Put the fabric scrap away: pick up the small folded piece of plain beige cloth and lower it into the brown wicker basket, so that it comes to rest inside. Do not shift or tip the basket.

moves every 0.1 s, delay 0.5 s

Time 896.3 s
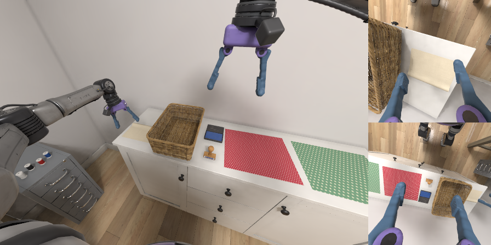C539 R529532322500600500405500532100e589503276 L421611387526596492405524480100e387553314

L502495509502501505500e510494505
L501497505502501503500
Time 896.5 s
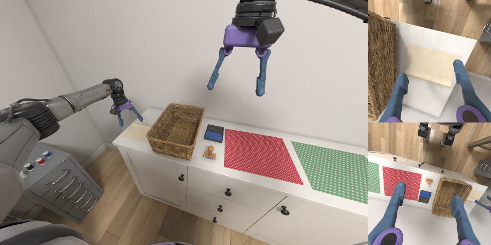C539 R529532322500600500405500532100e589503276 L424612391516598494402515484100e393552318

L500499502
hold
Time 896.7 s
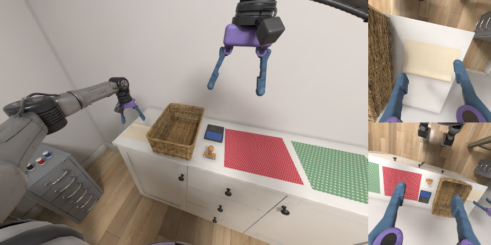C539 R529532322500600500405500532100e589503276 L425612395509600496401508486100e397549321

hold
L500502500
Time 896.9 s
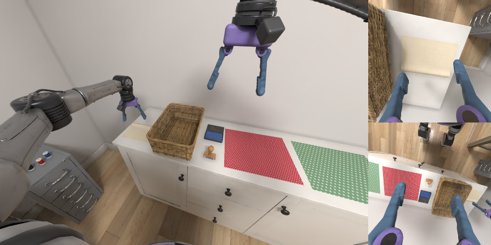C539 R529532322500600500405500532100e589503276 L426610398502600499401502488100e401547323

L502518501
L504539503
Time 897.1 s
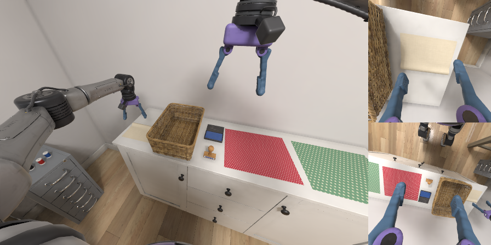C539 R529532322500600500405500532100e589503276 L426610399500600500401500489100e402547324

L505549503
L503547502
